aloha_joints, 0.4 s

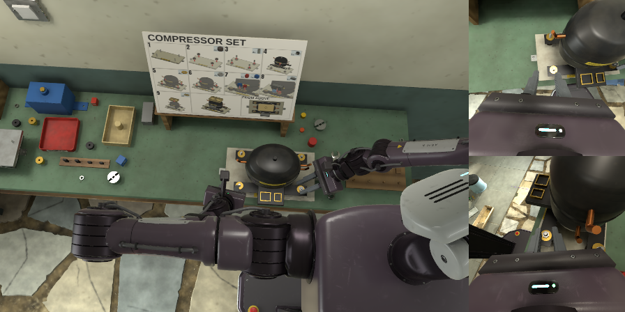R joints 64 20 -126 83 -10 17 -137, 325 74 59, -23 70 -67, 95 32 1, 21. L joints 21 90 -98 127 25 -29 -113, 291 305 130, 56 -10 -82, -17 -98 0, 32. Torso joints 940. Base. Camera -15 275 1339, 32 2 -95, 5 -100 0
[0.369, 1.564, -1.712, 2.221, 0.430, -0.506, -1.970, 0.29, 1.121, 0.349, -2.198, 1.441, -0.176, 0.292, -2.394, 0.19, 0.940, 0.000, 0.000, 0.000]

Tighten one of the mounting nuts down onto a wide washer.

[0.370, 1.564, -1.711, 2.220, 0.428, -0.506, -1.968, 0.29, 1.120, 0.353, -2.196, 1.445, -0.175, 0.285, -2.389, 0.14, 0.940, 0.000, 0.000, 0.000]
